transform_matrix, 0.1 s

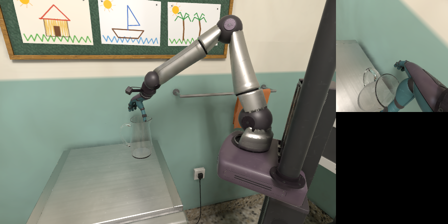R 593 51 234, 7 -3 -100, 93 -35 7, 96, tips 15 -24 116, 21 118 117, 4 119 118, -12 119 114, -28 114 95. Camera 35 695 576, 47 -81 -36, -86 -51 1
matrix: 0.354 0.933 0.069 0.593 0.935 -0.353 -0.025 0.051 0.001 0.073 -0.997 0.234; gripper: 0.096; thumb: 0.015 -0.024 0.116; index: 0.021 0.118 0.117; middle: 0.004 0.119 0.118; ring: -0.012 0.119 0.114; little: -0.028 0.114 0.095

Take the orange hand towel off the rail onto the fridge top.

matrix: 0.353 0.933 0.067 0.593 0.935 -0.352 -0.026 0.051 0.000 0.072 -0.997 0.247; little: -0.028 0.116 0.094
